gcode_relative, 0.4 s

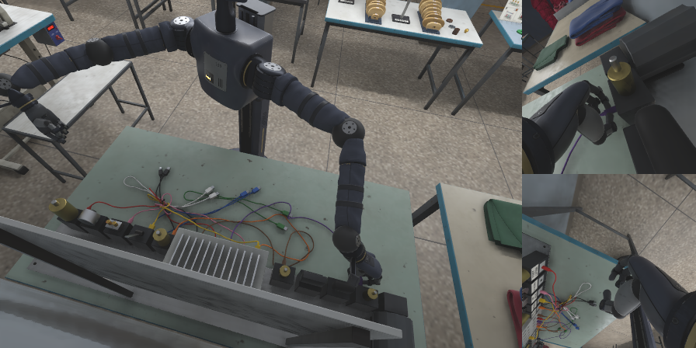R 656 -243 154, -24 91 -34, 9 -33 -94, 10, tips 18 29 107, 18 65 108, 6 43 74, -10 41 66, -22 40 59. L 320 842 28, 17 10 -98, 51 -86 0, 1, tips 18 -35 106, 20 -56 108, 7 -46 62, -10 -43 55, -22 -42 51. Base. Camera 684 677 862, -46 -34 -82, -65 76 5

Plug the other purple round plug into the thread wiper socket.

T2 G91 G1 X2.5 Y1.5 Z-0.2 A0.0 B0.0 C0.0 S0.5
T2 M100 (thumb) 1.7 -1.6 -1.2
T2 M100 (index) 0.1 1.0 -0.9
T2 M100 (middle) 0.0 1.0 1.1
